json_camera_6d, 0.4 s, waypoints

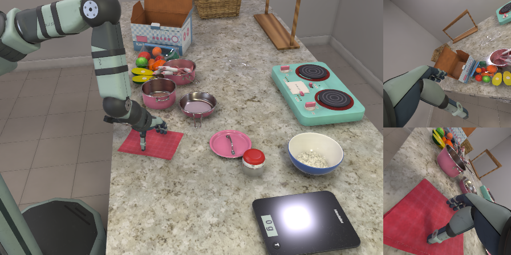R -128 36 1124, 3 77 64, 46 -58 67, 80, tips 12 -7 104, 17 86 105, 3 86 105, -10 86 102. L -356 -558 1182, 3 78 63, -61 51 -61, 81, tips 13 10 103, 18 -89 104, 3 -89 105, -11 -90 102. Camera 741, -3 -78 -63
{"right": {"position": [-0.128, 0.036, 1.124], "rotation": [-0.886, -0.278, 0.370, 0.462, -0.580, 0.671], "gripper": 0.080, "thumb": [0.012, -0.007, 0.104], "index": [0.017, 0.086, 0.105], "middle": [0.003, 0.086, 0.105], "ring": [-0.010, 0.086, 0.102]}, "left": {"position": [-0.356, -0.558, 1.182], "rotation": [0.794, 0.365, -0.486, -0.607, 0.511, -0.609], "gripper": 0.081, "thumb": [0.013, 0.010, 0.103], "index": [0.018, -0.089, 0.104], "middle": [0.003, -0.089, 0.105], "ring": [-0.011, -0.090, 0.102]}}

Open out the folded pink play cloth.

{"right": {"position": [-0.141, 0.054, 1.105], "rotation": [-0.599, -0.496, 0.629, 0.800, -0.405, 0.442], "gripper": 0.080, "thumb": [0.013, -0.006, 0.104], "index": [0.018, 0.086, 0.105], "middle": [0.003, 0.085, 0.106], "ring": [-0.011, 0.086, 0.102]}, "left": {"position": [-0.356, -0.559, 1.182], "rotation": [0.794, 0.364, -0.486, -0.607, 0.512, -0.608], "gripper": 0.081, "thumb": [0.013, 0.010, 0.103], "index": [0.018, -0.089, 0.104], "middle": [0.003, -0.089, 0.105], "ring": [-0.011, -0.090, 0.102]}}
